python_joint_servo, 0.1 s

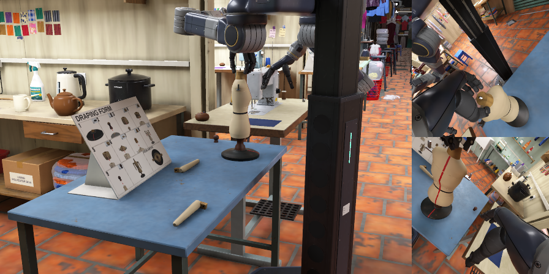R joints 106 49 -69 124 78 -93 -24, 330 -332 276, 0 1 -100, 86 50 0, 96, tips 15 -12 123, 21 106 124, 4 106 125, -13 106 122, -28 105 102. L joints -11 99 -92 56 -46 106 75, 357 -101 360, -1 1 -100, 100 2 -1, 45, tips 15 -16 124, 21 -76 126, 4 -76 125, -13 -73 122, -28 -77 110. Torso joints 603. Base. Camera -770 1260 520, 68 -70 -24, -72 -70 -1
right.servo_j([1.854, 0.848, -1.209, 2.158, 1.363, -1.619, -0.423])
right.gripper.move(0.096)
right.move_thumb(0.015, -0.012, 0.123)
right.move_index(0.021, 0.106, 0.124)
right.move_middle(0.004, 0.106, 0.125)
right.move_ring(-0.013, 0.106, 0.122)
right.move_little(-0.028, 0.105, 0.102)
left.servo_j([-0.199, 1.730, -1.602, 0.982, -0.795, 1.849, 1.317])
left.gripper.move(0.045)
left.move_thumb(0.015, -0.016, 0.124)
left.move_index(0.021, -0.076, 0.126)
left.move_middle(0.004, -0.076, 0.125)
left.move_ring(-0.013, -0.073, 0.122)
left.move_little(-0.028, -0.077, 0.110)
torso.move(0.603)
base.move(0.000, 0.000, 0.000)

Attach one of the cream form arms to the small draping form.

right.move_thumb(0.015, -0.012, 0.124)
right.move_index(0.021, 0.106, 0.125)
right.move_ring(-0.013, 0.107, 0.122)
left.servo_j([-0.194, 1.770, -1.580, 0.974, -0.770, 1.887, 1.337])
left.gripper.move(0.048)
left.move_thumb(0.015, -0.015, 0.124)
left.move_index(0.021, -0.079, 0.126)
left.move_middle(0.005, -0.078, 0.125)
left.move_ring(-0.013, -0.079, 0.122)
left.move_little(-0.027, -0.081, 0.110)
